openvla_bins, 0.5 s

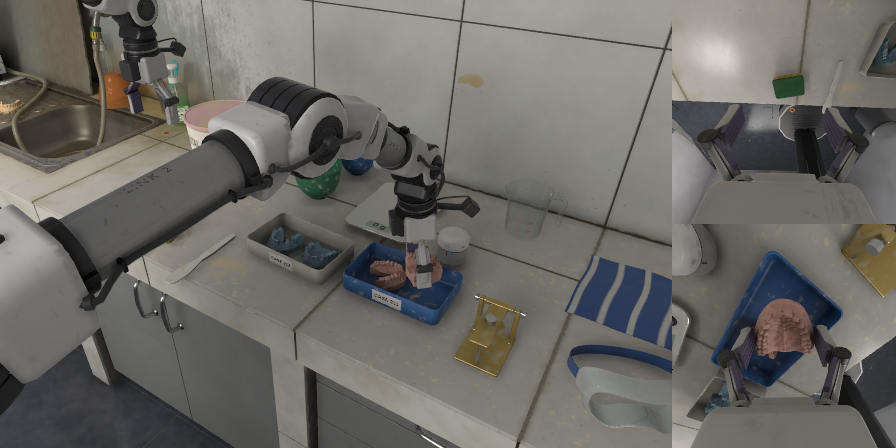R 151 81 970, 11 82 56, 10 55 -83, 74. L -376 -221 1102, 0 83 56, 84 30 -45, 96. Camera 676, 0 -83 -55

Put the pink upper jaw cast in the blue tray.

135 128 128 128 127 127 170 128 128 128 128 128 128 255
